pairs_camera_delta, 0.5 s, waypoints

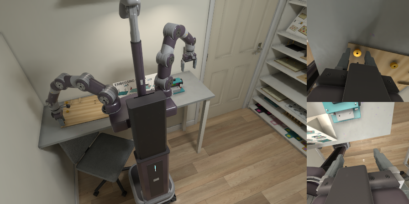R 279 -270 1477, 6 76 65, 94 -26 23, 94. L -735 163 1509, 5 76 65, -33 -60 73, 46. Base. Camera 1094, -5 -76 -65

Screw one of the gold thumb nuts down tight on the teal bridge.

L: position x=+1 y=+5 z=+5 | base forward=+0 left=+0 turn_left=+0.0
